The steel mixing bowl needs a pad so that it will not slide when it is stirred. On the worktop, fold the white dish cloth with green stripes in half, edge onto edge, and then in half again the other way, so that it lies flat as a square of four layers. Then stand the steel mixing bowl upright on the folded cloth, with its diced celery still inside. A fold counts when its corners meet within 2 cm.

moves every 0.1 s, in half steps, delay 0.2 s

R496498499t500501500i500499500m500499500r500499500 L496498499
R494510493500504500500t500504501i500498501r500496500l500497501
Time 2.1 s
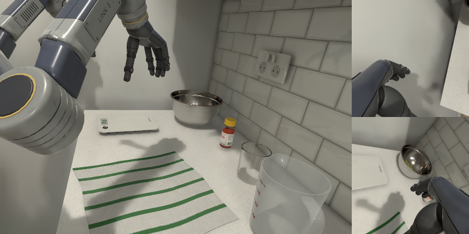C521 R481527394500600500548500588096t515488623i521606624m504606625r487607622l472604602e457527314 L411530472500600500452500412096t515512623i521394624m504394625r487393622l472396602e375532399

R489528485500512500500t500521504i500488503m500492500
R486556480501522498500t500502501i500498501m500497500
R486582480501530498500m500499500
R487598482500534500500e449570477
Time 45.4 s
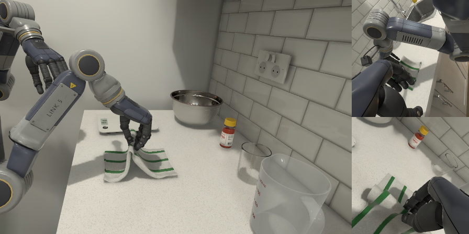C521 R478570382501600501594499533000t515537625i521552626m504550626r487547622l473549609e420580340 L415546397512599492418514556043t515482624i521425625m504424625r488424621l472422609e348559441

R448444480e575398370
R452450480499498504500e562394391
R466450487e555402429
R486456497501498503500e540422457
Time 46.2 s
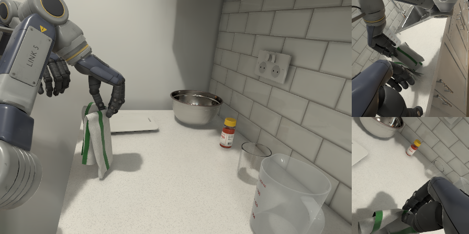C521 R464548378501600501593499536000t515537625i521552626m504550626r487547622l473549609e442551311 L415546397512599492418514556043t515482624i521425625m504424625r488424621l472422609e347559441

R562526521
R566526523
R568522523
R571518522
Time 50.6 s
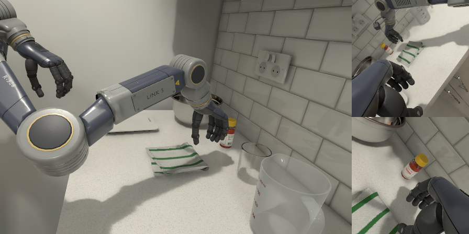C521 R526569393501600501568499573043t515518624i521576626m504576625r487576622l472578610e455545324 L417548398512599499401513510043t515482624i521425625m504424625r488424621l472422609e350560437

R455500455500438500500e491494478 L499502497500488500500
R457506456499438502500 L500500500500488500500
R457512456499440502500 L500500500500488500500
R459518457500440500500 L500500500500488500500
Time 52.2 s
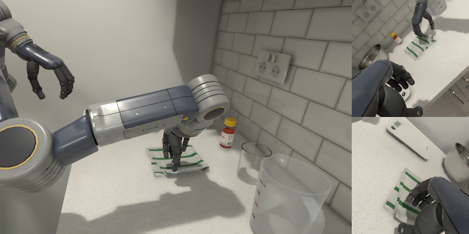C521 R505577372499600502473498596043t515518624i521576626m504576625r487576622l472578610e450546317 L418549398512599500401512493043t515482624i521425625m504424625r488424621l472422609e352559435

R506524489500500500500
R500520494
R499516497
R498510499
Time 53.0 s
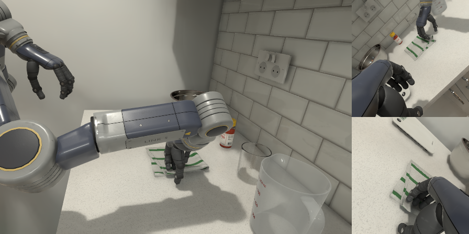C521 R508584369500600501470499595043t515518624i521576626m504576625r487576622l472578610e450547318 L418549398512599500401512493043t515482624i521425625m504424625r488424621l472422609e352559435

hold
R496498505t500505500i500494500m500495500r500495500l500496500
R495498509
R494498511i500494500m500495500r500495500l500496500
R493498508502500501500t500504500i500494500m500495500r500495500l500496500
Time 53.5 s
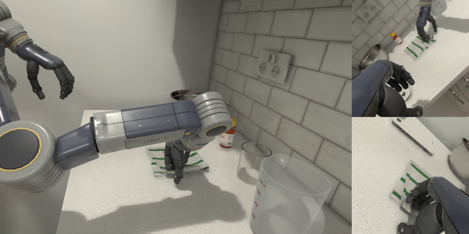C521 R508585370500600501470499595038t515520624i521573626m504573626r487573622l472576610e450548318 L418549398512599500401512493043t515482624i521425625m504424625r488424621l472422609e352559435

R493498508t500504500i500494500m500495500r500495500l500496500
R495496509t500504500i500494500m500494500r500495500l500495500
R495496509t500504500i500494500m500494500r500495500l500495500
R495498507t500504500i500494500m500494500r500495500l500494500
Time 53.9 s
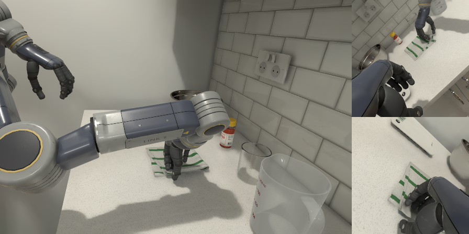C521 R507584372500600502470498595024t515526624i521564626m504566626r487566622l472570610e450548319 L418549398512599500401512493043t515482624i521425625m504424625r488424621l472422609e352559435

R495498507t500504500i500493500m500494500r500494500l501494500
R495498507t500505500i500493500m500494500r500494500l501494500
R495498507t500505500i500493500m500494500r500494500l500494500
R495498507t500505500i500493499m500494500r500494500l500494500
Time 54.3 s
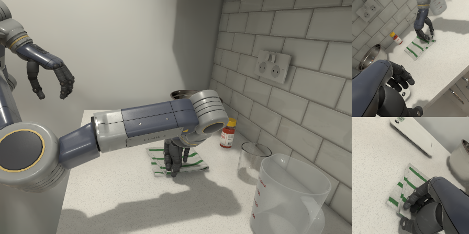C521 R506584374500600502470498595013t515530624i521557626m504559626r487560622l472564610e450549319 L418549398512599500401512493043t515482624i521425625m504424625r488424621l472422609e352559435

R495498507t500505500i500492498m500494500r500494500l500494500
R494498504t500505500m500494499r500494500l500494500
R495498502t500506500m500494499r500494500l500494500
Rt500507500l500494499
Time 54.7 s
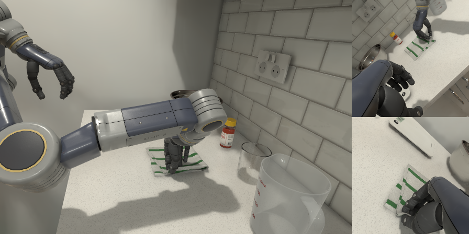C521 R506584375500600502470498595001t515535625i522550625m504551626r487552622l472556610e450549320 L418549398512599500401512493043t515482624i521425625m504424625r488424621l472422609e352559435

R497498501
Rt501510497i499494498m500497499
Rt501516495i498491497m501495498
Rt502520492i498488495m501494497
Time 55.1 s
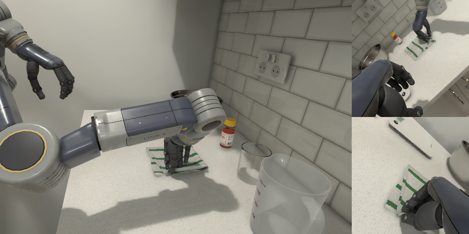C521 R506584376500600502470498595000t515536626i522550626m504548626r487548622l472549609e450549320 L418549398512599500401512493043t515482624i521425625m504424625r488424621l472422609e352559435

hold
Rt502520493
hold
R496496499
R494492500498502499500
R491490501498504499500
R489490502500504500500
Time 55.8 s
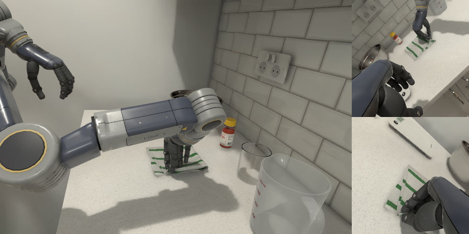C521 R506584376500600501471499596000t515537625i523550626m504548626r487547622l472549609e450549320 L419549398512599500401512493043t515482624i521425625m504424625r488424621l472422609e352559435

R486492503500506500500
R483494504500508500500e491504490
R483498504500508500500
R483498504500508500500
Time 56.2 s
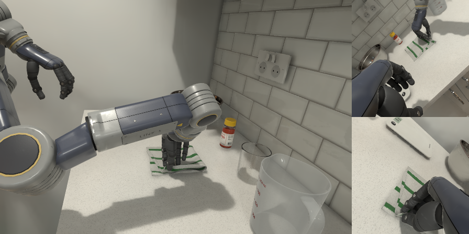C521 R504583377500600501474499597000t515537625i523550626m504548626r487547622l472549609e449550319 L418549398512599500401512493043t515482624i521425625m504424625r488424621l472422609e352559435

R486500503500506500500
R489500500
R494500500500502500500
hold
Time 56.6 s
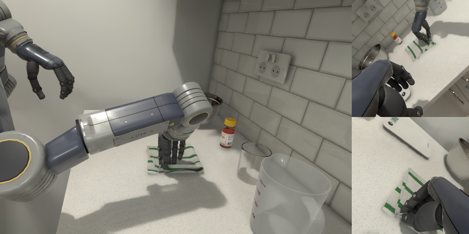C521 R501583377500600501479499598000t515537625i523550626m504548626r487547622l472549609e446552317 L418549398512599500401512493043t515482624i521425625m504424625r488424621l472422609e352559435

hold
Li500499500
Lt515495501i500489500m500495501r500499500
Lt541473493i502466495m500479503r499487502l499496500
Lt551451477i504449484m500453498r497463497l495483497
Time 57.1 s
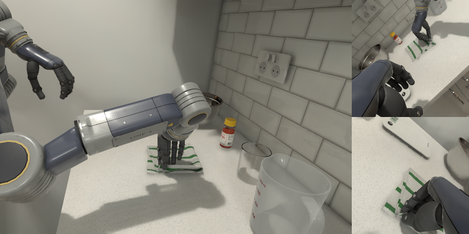C521 R501583378500600501480499598000t515537625i523550626m504548626r487547622l472549609e446552317 L418549398512599500401512493044t519481625i521421626m504423625r488423621l472422609e352559435

Lt535437461i504452476m500441485r496446485l491471490
Lt496437455i503472482m501454480r496451477l490466481
Lt485461471r498476485l494475482
Lt490485489i501493494m500490491r499490491l498490492
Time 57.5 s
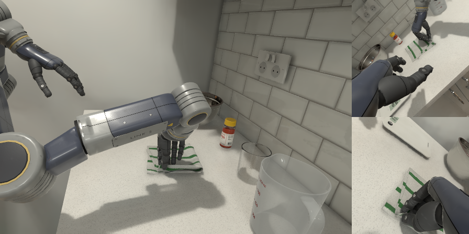C521 R501583378500600501480499598000t515537625i523550626m504548626r487547622l472549609e446552317 L418549398512599500401512493043t573424595i525367607m504366619r484375614l465398603e352559435

Lt497500502i501499499m500503502r500498498l499497497
Lt497508510i502511510m500549519r501524515l500509507
Lt489514515i503518515m501597498r505579513l506545515
Lt478518515i502521515m501593456r507599472l515577492
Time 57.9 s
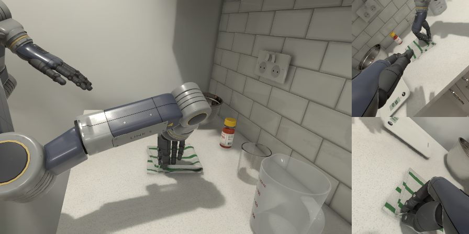C521 R501583378500600501480499598000t515537625i523550626m504548626r487547622l472549609e446552317 L418549398512599500401512493021t559402580i527363604m504368618r483365607l461383592e352559435

Lt475511508m499552442r506568443l516566458
Lt481506502m500512464r502522448l515530454
Lt489506500i500504502l505503474
Lt491505499i500504502m500500494l500500493
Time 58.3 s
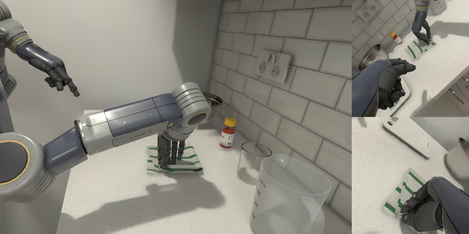C521 R501583378500600501480499598000t515537625i523550626m504548626r487547622l472549609e446552317 L418549398512599500401512493000t543415596i529383618m505461573r490463572l478463570e352559435

L501500498t498509496i499506502m500499495l500500498
L515504493t500508500l500500498
L535510487501500498500t499504500
L558520483501502496500t499503500
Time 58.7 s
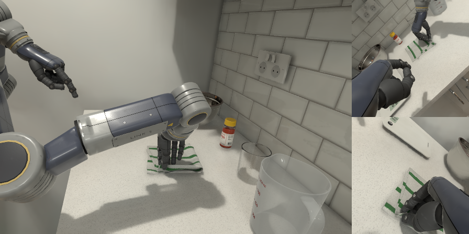C521 R501583378500600501480499598000t515537625i523550626m504548626r487547622l472549609e446552317 L419549398512599500401512493000t533419594i529389621m505460564r490463559l478463556e352559435

L574532479500504494500
L579540476500504494500
L579544476500504494500
L577546478501504492500
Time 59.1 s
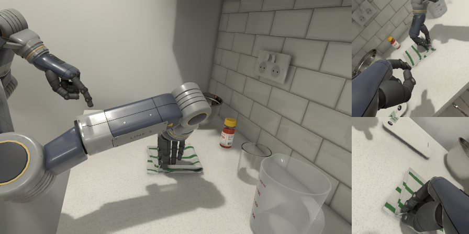C521 R501583378500600501480499598000t515537625i523550626m504548626r487547622l472549609e446552317 L433555394514599500401514495000t533422594i528390621m505460564r490463559l478463555e354558432

L574550479501502492500
L572554480500502494500
L570558479500504494500e516490480
L567560480501504492500e516490480
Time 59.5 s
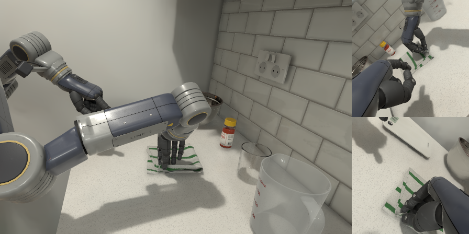C521 R501583378500600501480499598000t515537625i523550626m504548626r487547622l472549609e446552317 L451566389518598501402518497000t533422595i528390621m505460564r490463559l478463555e358557427

L565562482501504492500
L555556484500504494500
L544548486498502493500
L530540490
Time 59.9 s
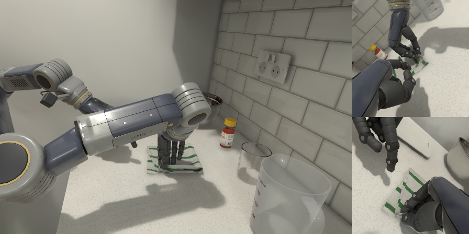C521 R501583378500600501480499598000t515537625i523550626m504548626r487547622l472549609e446552317 L466579385521598501402521500000t533422595i528390621m505460564r490463559l478463555e361555422

L517530494500502496500
L508514496
hold
hold
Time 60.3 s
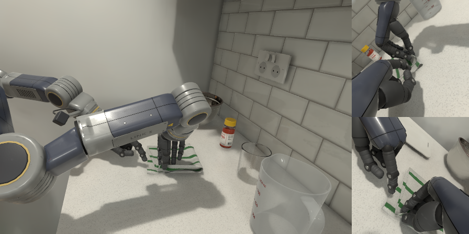C521 R501583378500600501480499598000t515537625i523550626m504548626r487547622l472549609e446552317 L472587383524597500403524502000t533422595i528390621m505460564r490463559l478463555e364553418

hold
L497500501
L503506499
L508510496
L508508495
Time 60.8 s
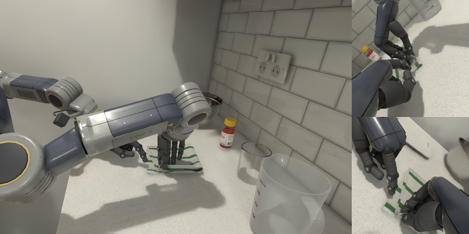C521 R501583378500600501480499598000t515537625i523550626m504548626r487547622l472549609e446552317 L473588383524597500403524501000t533422595i528390621m505460564r490463559l478463555e364553417

L503506497
L499504497
L498504499
hold
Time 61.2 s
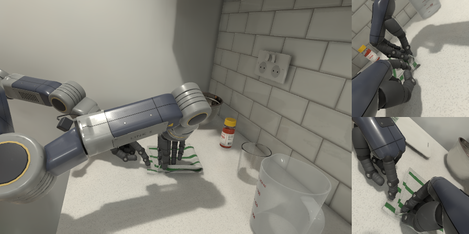C521 R501583378500600501480499598000t515537625i523550626m504548626r487547622l472549609e446552317 L474590382524597500403524501000t533422595i528390621m505460564r490463559l478463555e365552416

L496502499
hold
hold
L497500501
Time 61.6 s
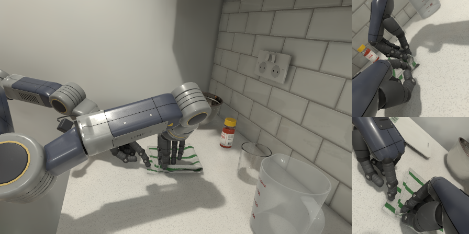C521 R501583378500600501480499598000t515537625i523550626m504548626r487547622l472549609e446552317 L475590382524597500403524501000t533422595i528390621m505460564r490463559l478463555e365552416

hold
L498500499
hold
hold
hold
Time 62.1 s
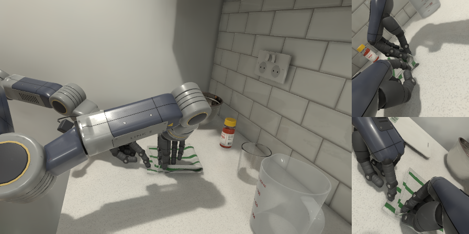C521 R501583378500600501480499598000t515537625i523550626m504548626r487547622l472549609e446552317 L475591382524597500403524501000t533422595i528390621m505460564r490463559l478463555e365552415

L498500499
L500504500
L503506499
L501506498
hold
Li501501501
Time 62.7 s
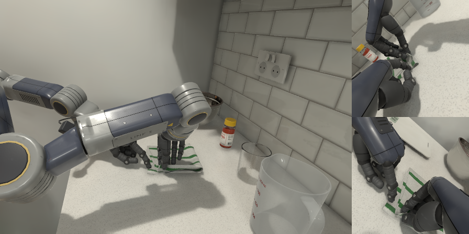C521 R501583378500600501480499598000t515537625i523550626m504548626r487547622l472549609e446552317 L475592382524597500403524501000t533422595i528390621m505460564r490463559l478463555e365552415

hold
hold
L498502499
Li500503501
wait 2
R496498500503502499500
R491496501 Li499503501
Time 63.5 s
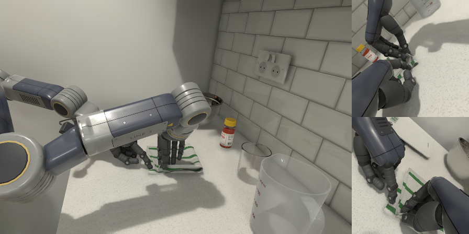C521 R501583378500600501480499598000t515537625i523550626m504548626r487547622l472549609e446552317 L476592382525597500403525501000t533422595i529389621m505460564r490463559l478463555e365552415

R489496502501504498500 L496504499i499504501
R488498504500506500500
R488500504500506500500
R489498502500506500500 L496502500i500504502
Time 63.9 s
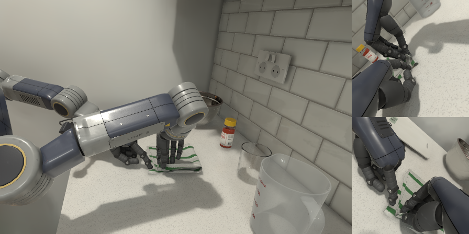C521 R500582378500600502482499598000t515537625i523550626m504548626r487547622l472549609e444553316 L476592382525597500403525501000t533422595i529389621m505460564r490463559l478463555e365552415

R491498501
L496504500
hold
Li500505502
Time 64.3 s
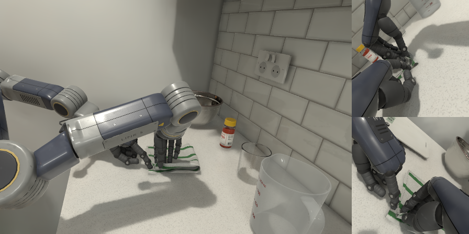C521 R498583379500600502486499599000t514537625i523550626m504548626r487547622l472549609e442555316 L476592382525597500403525501000t533422595i529389621m505460564r490463559l478463555e365552415

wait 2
R497498501500502500500
R495498502 Li499505501
R495498502500504500500
R495498502
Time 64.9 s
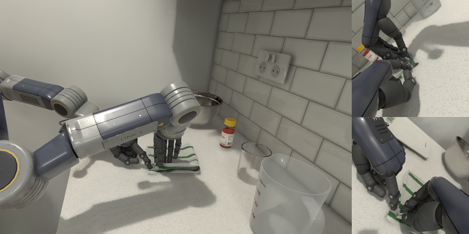C521 R498583379500600501486499599000t514537625i523550626m504548626r487547622l472549609e442555316 L476592382525597500403525501000t533422595i529390621m505460564r490463559l478463555e365552415

R493498502502504501500
R493498502502504501500
Li499505502
hold
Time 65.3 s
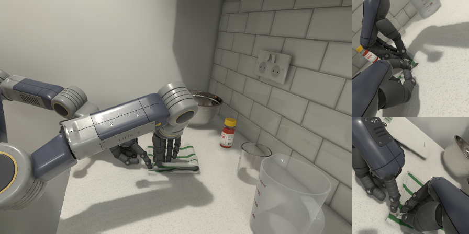C521 R497583380500600502489498599000t514537625i523550626m504548626r487547622l472549609e442556316 L476592382525597500403525501000t533422595i529390621m505460564r490463559l478463555e365552415

L496506499
hold
Li500505502
L496504500
R496500500498502499500
R495500502498504499500 L496506500
R494500504
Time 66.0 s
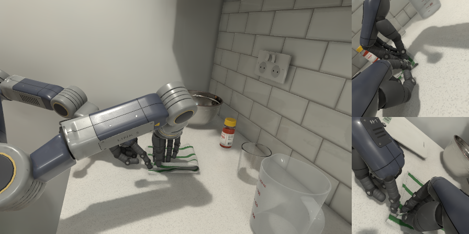C521 R497583380500600502490498600000t514537625i523550626m504548626r487547622l472549609e441556316 L476592382525597500403525501000t533422595i529390621m505460564r490463559l478463555e365552414

R494498504500504500500
R495498502
hold
hold
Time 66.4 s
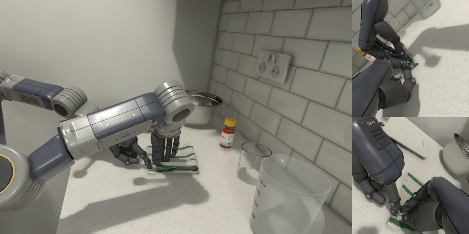C521 R496583381500600501493499600000t514537625i523550626m504548626r487547622l472549609e441557316 L476592382526597499403526501000t533422595i529390621m505460564r490463559l478463555e365552414

hold
R500500496500498500500
R500500489 Li500504502
R500500487500498500500
R502502488
R502504488500498500500
